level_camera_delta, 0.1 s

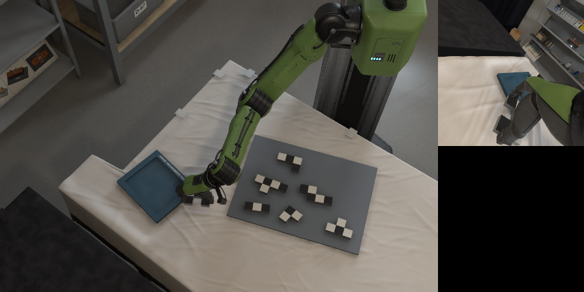R -96 1691 816, 5 100 2, -99 5 15, 79, tips 15 1 125, 23 96 127, 6 94 125, -10 42 56. Base. Camera 1753, -1 86 52, 100 1 0

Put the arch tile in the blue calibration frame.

R475499516500515501485t500520500i500496501m500487499r500500500 B500500500
